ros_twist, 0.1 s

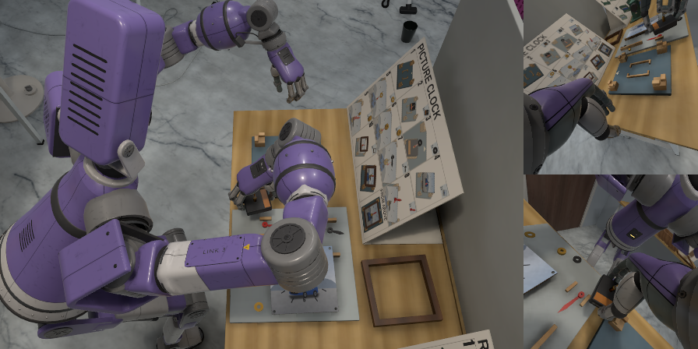R 377 -64 74, 0 0 -100, -99 11 0, 57, tips 15 12 124, 23 84 125, 6 84 125, -10 43 56. L 567 211 78, 0 0 -100, -32 95 0, 30, tips 15 -24 124, 21 -69 126, 4 -69 125, -12 -70 122. Base. Camera 241 -540 1043, 15 48 -86, 93 -36 -4

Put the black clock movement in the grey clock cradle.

right_twist: {linear: {x: 0.020, y: 0.028, z: 0.010}, angular: {x: 0.00, y: -0.03, z: -0.73}}
right_gripper: {position: 0.042}
right_thumb: {thumb_x: 0.000, thumb_y: 0.000, thumb_z: 0.000}
right_index: {index_x: 0.000, index_y: 0.000, index_z: 0.000}
right_middle: {middle_x: 0.000, middle_y: 0.000, middle_z: 0.000}
right_ring: {ring_x: 0.000, ring_y: 0.000, ring_z: 0.000}
left_twist: {linear: {x: 0.000, y: 0.000, z: 0.000}, angular: {x: 0.00, y: 0.00, z: 0.00}}
left_gripper: {position: 0.030}
left_thumb: {thumb_x: 0.000, thumb_y: 0.000, thumb_z: 0.000}
left_index: {index_x: 0.000, index_y: 0.000, index_z: 0.000}
left_middle: {middle_x: 0.000, middle_y: 0.000, middle_z: 0.000}
left_ring: {ring_x: 0.000, ring_y: 0.000, ring_z: 0.000}
cmd_vel: {linear: {x: 0.000, y: 0.000}, angular: {z: 0.00}}
